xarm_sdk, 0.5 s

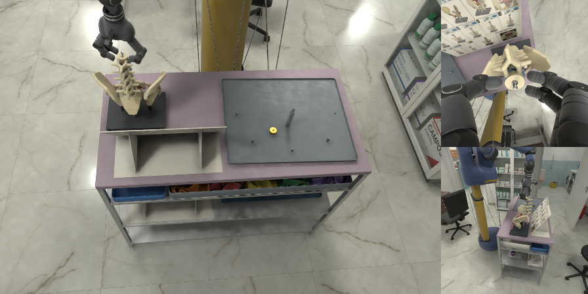R 177 -826 1228, -4 0 -100, -84 -55 4, 42, tips 0 -33 159, 15 31 161, -15 31 160. Base. Camera 1012 -1221 2159, -34 38 -86, 67 74 6
arm.set_servo_cartesian([177.2, -826.0, 1228.5, 177.8, 1.3, -57.0])
arm.set_gripper_position(232)
arm.move_thumb(0.0, -32.9, 158.8)
arm.move_index(15.2, 31.2, 160.5)
arm.move_middle(-15.2, 31.1, 159.8)
base.move(0.0, 0.0, 0.0)

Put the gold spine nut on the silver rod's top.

arm.set_servo_cartesian([178.5, -825.5, 1266.5, 177.8, 1.3, -57.0])
arm.set_gripper_position(234)
arm.move_thumb(0.0, -33.5, 158.1)
arm.move_index(15.2, 31.3, 160.4)
arm.move_middle(-15.2, 31.3, 159.7)
